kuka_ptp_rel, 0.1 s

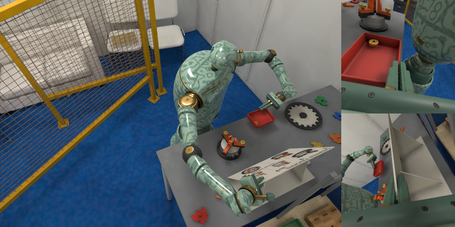R joints 106 56 -76 44 -83 125 -86, 579 -396 1147, 15 86 -48, 76 -41 -50, 3. L joints 78 61 -87 100 -59 89 -125, 383 174 927, -46 -81 -36, -87 49 2, 3. Torso joints 269. Base. Camera 536 -894 2093, -41 46 -79, 79 62 -5

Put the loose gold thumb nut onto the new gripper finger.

R: PTP_REL {A1 -1.19, A2 0.47, A3 0.33, A4 0.81, A5 0.64, A6 -1.04, A7 0.08}
R: GRIP(0.0)
L: PTP_REL {A1 -0.81, A2 -0.49, A3 -0.20, A4 -0.73, A5 -0.19, A6 -0.32, A7 -0.74}
L: GRIP(0.4)
